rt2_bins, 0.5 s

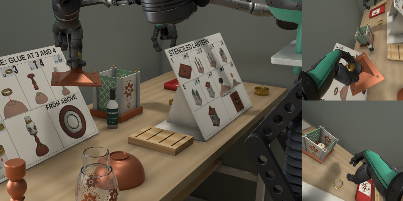R 529 -258 218, 0 0 -100, 100 -4 0, 32, tips 15 23 125, 24 70 126, 7 70 125, -10 40 66, -21 39 59. L 558 231 259, 0 0 -100, -58 82 0, 43, tips 15 -16 124, 24 -75 126, 6 -74 124, -10 -43 56, -22 -42 51. Camera -162 1192 525, 43 -85 -30, -89 -46 2

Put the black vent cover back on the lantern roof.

0 121 101 129 128 128 135 169 128 128 128 128 128 128 128 128 128 128 128 128 128 128 128 128 128 128 128 128 128 179 129 128 128 128 128 128 128 128 128 128 128 128 128 128 128
